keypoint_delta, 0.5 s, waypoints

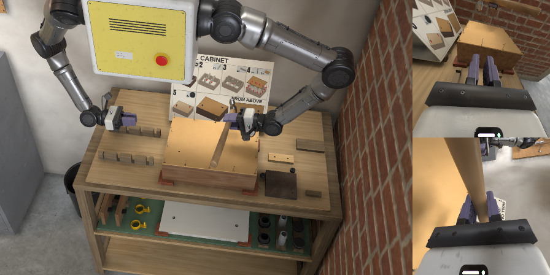R 144 1162 1187, -93 26 27, -25 -97 8, 23. L -226 1259 1274, 99 -4 -11, -11 -2 -99, 13. Base. Camera 1416, 4 73 69, 100 -5 0

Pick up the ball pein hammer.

R454512481476423471496467464 L500500500 B500500500
